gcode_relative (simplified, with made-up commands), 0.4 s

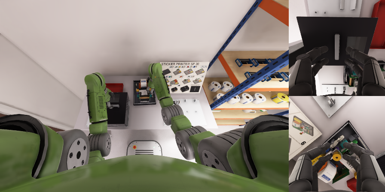R 565 -69 116, 0 0 -100, -80 60 0, 32, tips 18 -24 146, 18 24 146, -18 24 147, -18 -24 147. L 413 254 183, 0 0 -100, 100 0 0, 46, tips 18 31 147, 18 -31 146, -18 -31 147, -18 31 146. Base. Head 0 60. Camera 100 1 826, 50 0 -87, 0 -100 0

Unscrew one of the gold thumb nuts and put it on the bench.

T1 G91 G1 X-3.4 Y3.9 Z0.0 A-0.1 B0.0 C-16.1 S31.4
T2 G91 G1 X0.0 Y0.0 Z0.0 A0.0 B0.0 C0.0 S46.5
